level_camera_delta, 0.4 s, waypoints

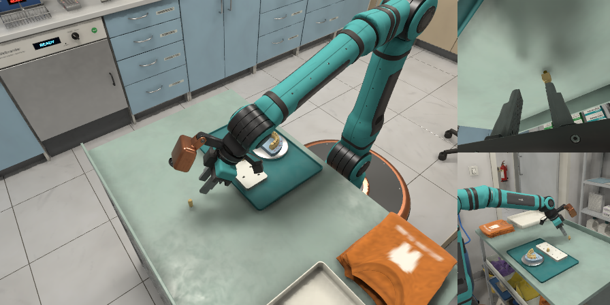R -71 660 513, -52 85 -5, 11 1 -99, 32. Camera 732, -1 72 69, 100 1 0

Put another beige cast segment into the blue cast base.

R468515477495471512500
